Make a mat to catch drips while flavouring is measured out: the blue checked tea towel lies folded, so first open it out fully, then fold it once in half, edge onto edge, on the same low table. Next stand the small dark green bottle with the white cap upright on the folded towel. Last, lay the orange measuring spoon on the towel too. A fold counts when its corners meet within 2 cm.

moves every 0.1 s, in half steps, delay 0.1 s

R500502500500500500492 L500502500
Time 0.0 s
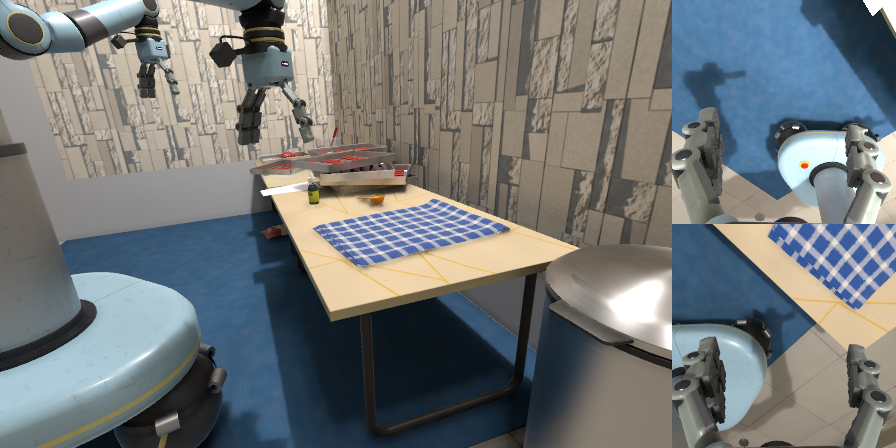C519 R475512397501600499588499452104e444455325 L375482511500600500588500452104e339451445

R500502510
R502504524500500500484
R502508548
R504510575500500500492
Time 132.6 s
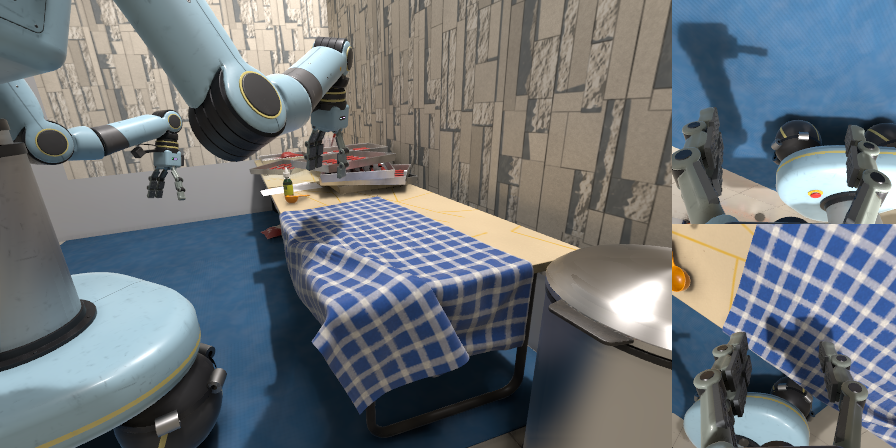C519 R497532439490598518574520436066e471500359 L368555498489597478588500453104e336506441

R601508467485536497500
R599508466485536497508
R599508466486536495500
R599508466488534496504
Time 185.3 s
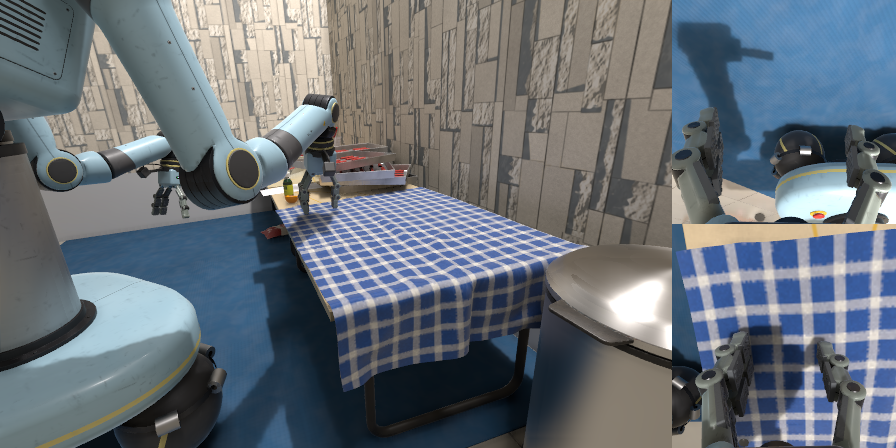C519 R487558452491598518596504529062e457520372 L368569498489597478588500452104e336522442

R499516504
R493508512500502500500
R487508521500506500500
R484508528500508500500
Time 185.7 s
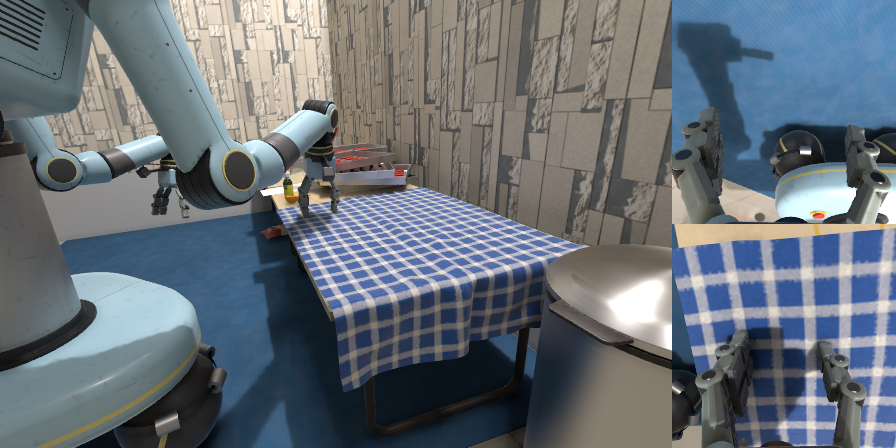C519 R486560453491598518596503528062e456521373 L368569498489597478588500452104e336522441

R484506528500506500500
R487504521502504501500
R493500510
R498484503
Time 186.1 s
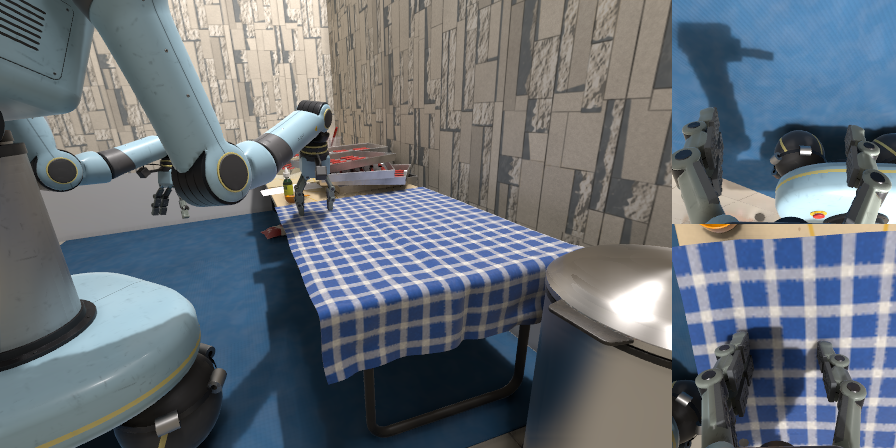C519 R483560458492598519597503524062e452521379 L368570498489597478588500453104e336522441

R499464502
R500456500
R501462498
R500478500
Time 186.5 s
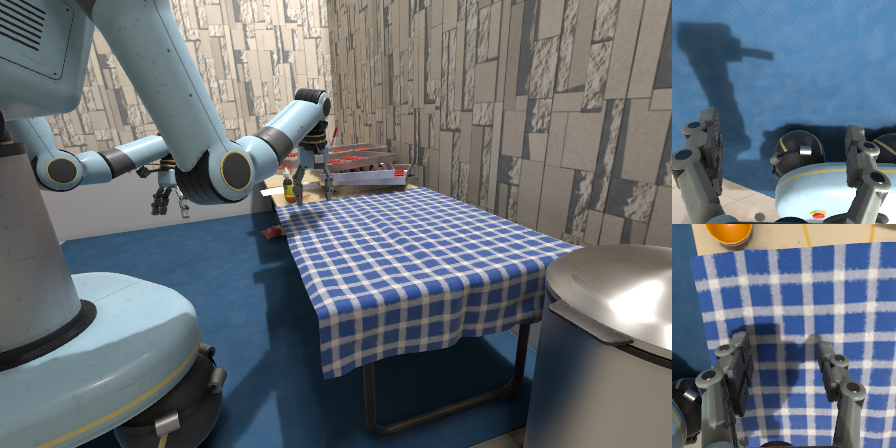C519 R483552458492598519597503524062e452521380 L368569498489597478588500453104e336522442

hold
R500502500
hold
hold
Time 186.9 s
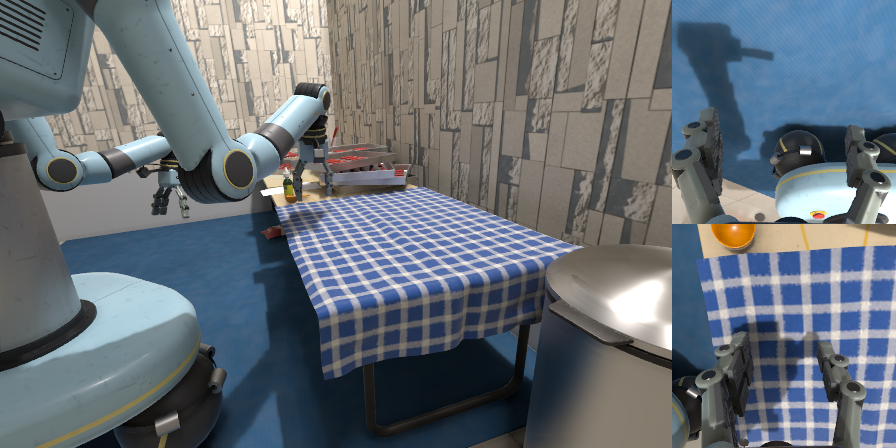C519 R483550458492598519597504524062e453521381 L368569498489597478588500452104e336522442

hold
hold
hold
hold
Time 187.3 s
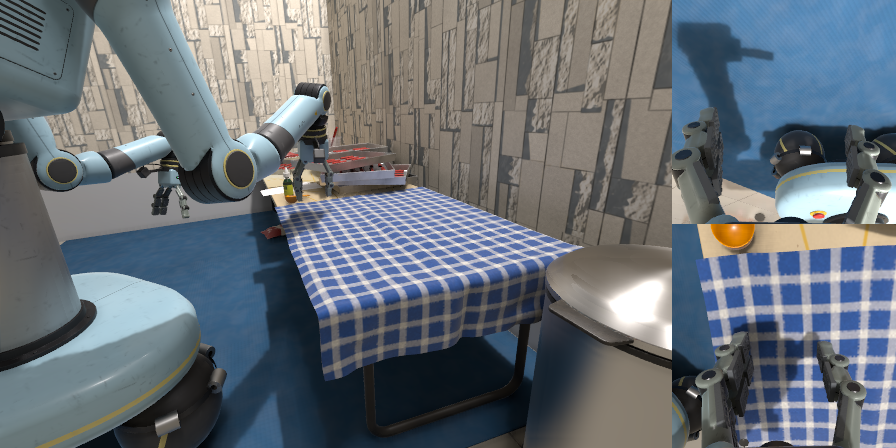C519 R483550458492598519597504524062e453521381 L368569498489597478588500452104e336522442

hold
R502500491501504496497
R505496479502508491493
R508492462506512485500
R512490449509516477496
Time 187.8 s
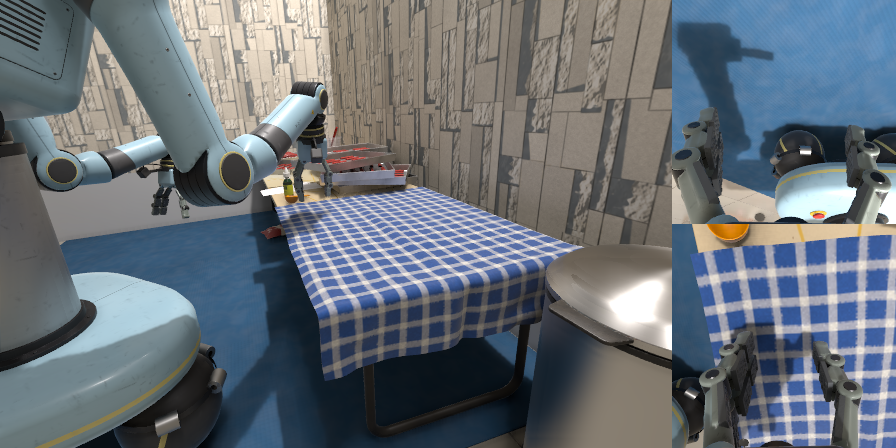C519 R484549456497598521598499520055e453521378 L368569498489597478588500453104e336522442

R515488442510520473500
R515488439510522473496
R516488435510522473500
R516488435510522473497
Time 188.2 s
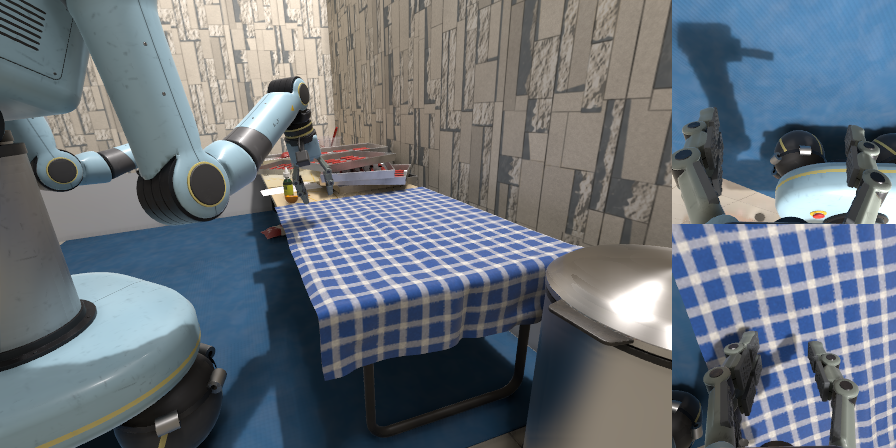C519 R487546443519594527598479505047e448523362 L368569498489597478588500453104e336522442

R517486436509524472500
R517486436509524472500
R517488430510524473500
R515490422509524474500
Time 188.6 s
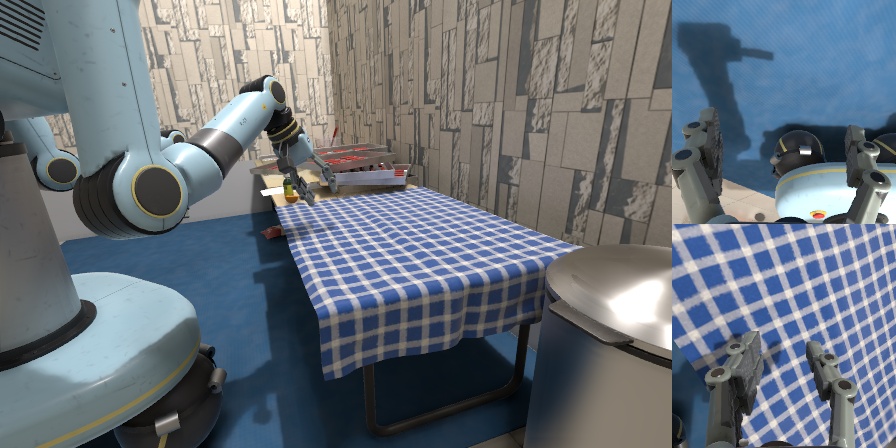C519 R491543429542586529591460487043e440521345 L368569498489597478588500453104e336522442

R516492415509526477500
R515494409509528477500
R514496406509528477500
R515496405511528478500
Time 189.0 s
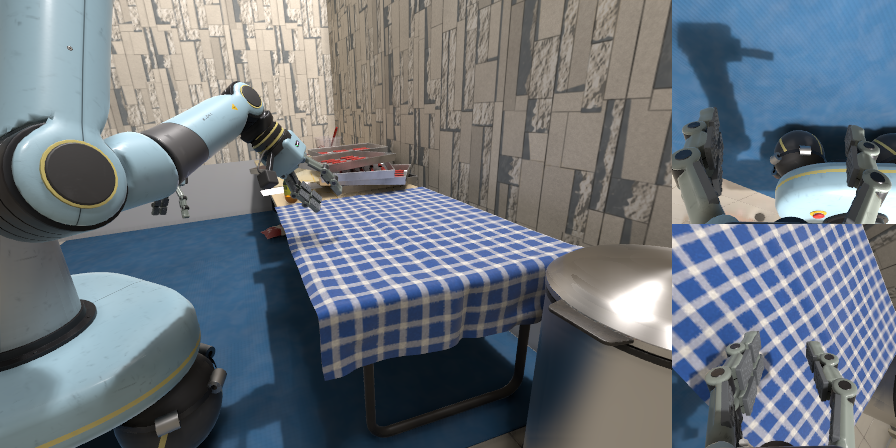C519 R494541414559577526580449470043e436512324 L368569498489597478588500453104e336522442

R515496402511530478500
R514494403511530478500
R511496404511530478500
R509498400511528478500
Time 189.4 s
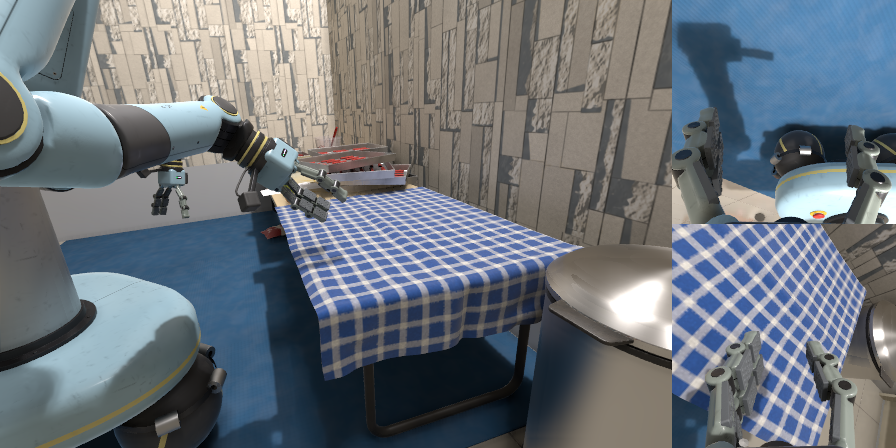C519 R497539391576563518561440448043e435498306 L368569498489597478588500453104e336522442

R503502398515528483500
R497508396517528487500
R491514394519526491500
R487516393520526493500
